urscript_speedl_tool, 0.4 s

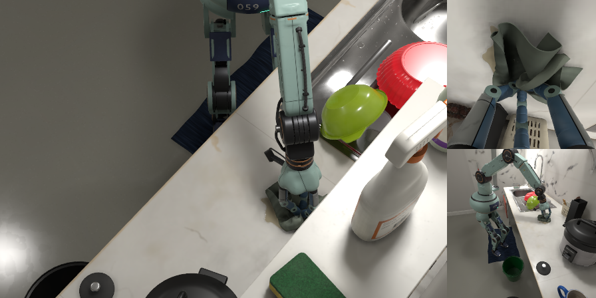R 139 1581 636, 6 93 -36, 97 3 26, 1, tips 0 -6 147, 7 7 146, -8 6 147. Camera 2401, -2 89 45, 100 2 0

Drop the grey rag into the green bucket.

speedl(in_tool([-0.042, -0.112, 0.020, 0.06, -0.01, 0.12]), a=5)
rq_move(173)
set_thumb([0.000, 0.000, 0.000])
set_index([0.000, 0.000, 0.000])
set_middle([0.000, 0.000, 0.000])
